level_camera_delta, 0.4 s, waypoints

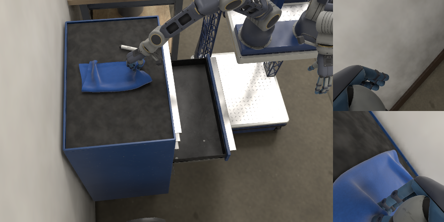R -98 1312 904, -3 100 -1, -98 -3 -17, 5, tips 12 25 105, 19 41 105, 5 43 106, -11 39 102. L 579 1082 709, 0 100 0, -12 0 99, 81, tips 13 10 103, 18 -89 104, 3 -89 105, -11 -90 102. Camera 1745, 3 88 47, 100 -3 0

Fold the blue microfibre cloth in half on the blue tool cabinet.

R480420490498491511496t503525491i497486493m500492496r500500500 L500500500500500500500
